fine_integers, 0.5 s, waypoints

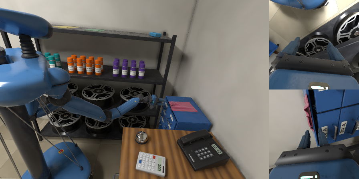R 814 -478 897, 76 -63 -18, -13 12 -98, 30. L 302 212 609, 14 0 -99, 0 100 0, 94. Camera -105 -918 1513, 67 58 -47, 69 -72 9
81392,-47752,89739,-8753,18688,-15596,2987,30235,21216,60902,-6,30045,-8,9400

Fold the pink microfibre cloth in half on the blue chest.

83424,-49580,90811,-8608,18810,-15671,2186,30223,21217,60919,-6,30043,-6,9400
